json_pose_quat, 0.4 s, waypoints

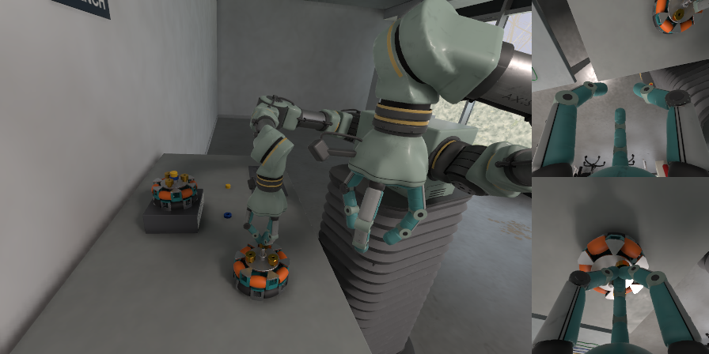R 520 52 105, 1 0 -100, -90 44 -1, 0, tips 0 -10 145, 6 1 144, -5 2 143. L 483 312 301, 0 0 -100, 0 -100 0, 44, tips 0 30 146, 26 -15 147, -26 -15 147. Base. Camera 756 522 513, -40 -82 -41, -91 41 7
{"right": {"position": [0.520, 0.052, 0.105], "rotation": [0.005, -0.530, 0.848, -0.002], "gripper": 0.000, "thumb": [0.000, -0.010, 0.145], "index": [0.006, 0.001, 0.144], "middle": [-0.005, 0.002, 0.143]}, "left": {"position": [0.483, 0.312, 0.301], "rotation": [0.002, -1.000, 0.002, -0.002], "gripper": 0.044, "thumb": [0.000, 0.030, 0.146], "index": [0.026, -0.015, 0.147], "middle": [-0.026, -0.015, 0.147]}, "base": [0.000, 0.000, 0.000]}

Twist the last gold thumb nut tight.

{"right": {"position": [0.518, 0.052, 0.103], "rotation": [0.001, -0.006, 1.000, -0.001], "thumb": [0.000, -0.003, 0.142], "index": [-0.002, -0.001, 0.139], "middle": [0.002, -0.001, 0.139]}, "left": {"thumb": [0.000, 0.030, 0.147], "index": [0.026, -0.014, 0.147]}}
